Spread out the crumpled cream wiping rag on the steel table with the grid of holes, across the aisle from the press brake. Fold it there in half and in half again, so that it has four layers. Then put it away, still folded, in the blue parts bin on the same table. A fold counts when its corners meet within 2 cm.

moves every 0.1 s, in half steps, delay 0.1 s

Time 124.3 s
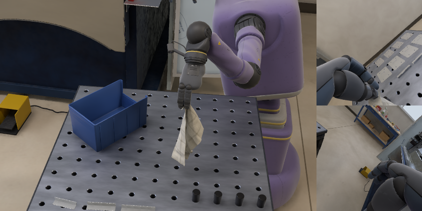C537 R529691695500600500401500517083t517489604i526592607m507592607e543667764 L523687497499599488515512598000t518465607i526455608m507455608e578695552

L553498498
L563500497501502502500
L561498498
L561498498502502499500e524522498
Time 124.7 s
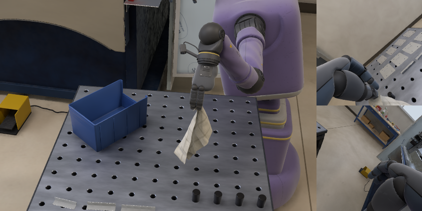C537 R530691695500600500401500517083t517489604i526592607m507592607e543667764 L534687497498599489516511598000t518465607i526455608m507455608e581700551

L561500498502504499500
L561500498
L561500498500502500500
L557502499
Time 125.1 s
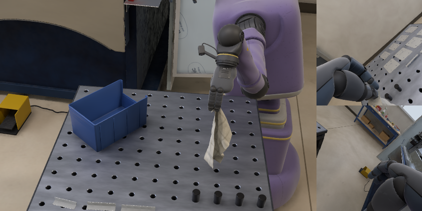C537 R529691695500600500401500517083t517489604i526592607m507592607e543667764 L546688496498599489518511598000t518465607i526455608m507455608e586705551

L553504498500502500500
L548506499
L546510498
L540512501
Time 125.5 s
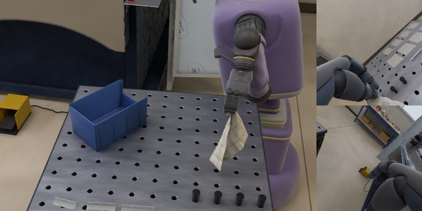C537 R529691695500600500401500517083t517489604i526592607m507592607e543667764 L557690496498599490519510598000t518465607i526455608m507455608e589710551

L534516503e525518502
L519518510e529520504
L504522517e527518504
L488526526e524522506
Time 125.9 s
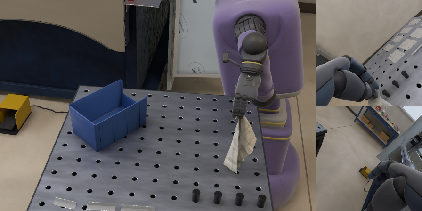C537 R529691695500600500401500517083t517489604i526592607m507592607e543667764 L563694497498599490519511598000t518465607i526455608m507455608e594715552

L476530533e521520506
L468532537e516520507
L465536540503500500500e512524508
L464540541e509522508
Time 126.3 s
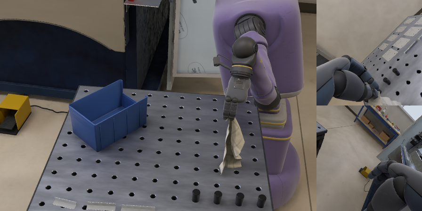C537 R529691695500600500401500517083t517489604i526592607m507592607e543667764 L557701504498599489518511598000t518465607i526455608m507455608e599719554

L464542541
L464542541
L465542542
L467542541
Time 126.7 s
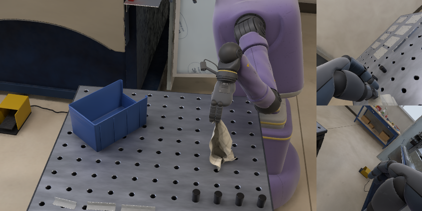C537 R529691695500600500401500517083t517489604i526592607m507592607e543667764 L548711512498599490519510598000t518465607i526455608m507455608e601725556

L465544540500502500500
L465546540497504500500
L467548538497506500500
L468548537498508501500
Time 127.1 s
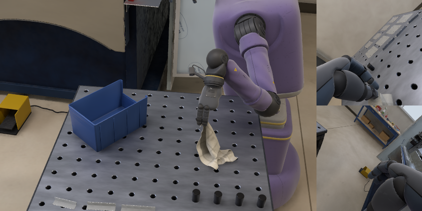C537 R529691695500600500401500517083t517489604i526592607m507592607e543667764 L540722521498599488521512597000t518465607i526455608m507455608e602730558

L468548537497508503500
L468548537497508503500
L468546537498506501500e507510505
L470544536498506501500
